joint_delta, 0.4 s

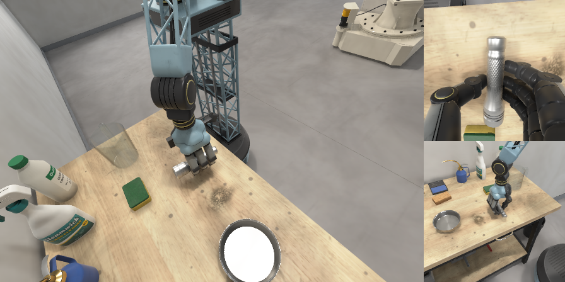R joints -68 54 -14 101 26 28 -47, 415 559 54, 0 0 -100, 11 99 0, 21, tips 0 -23 176, 30 22 178, 0 22 178, -30 22 178. Torso joints 726. Camera 558 922 581, -33 -56 -76, -77 63 -13

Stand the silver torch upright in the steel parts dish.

R518494516502511497492485t500522491i500487496m500486496r500489496
